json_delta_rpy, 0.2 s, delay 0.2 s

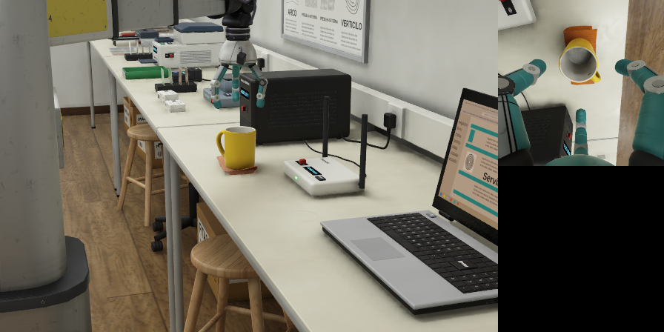R 591 -572 172, 0 1 -100, 64 77 0, 100, tips 0 -59 147, 50 29 147, -50 29 147. Camera -1129 -104 510, 92 -27 -27, -28 -96 0

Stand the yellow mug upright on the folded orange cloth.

{"done": true}
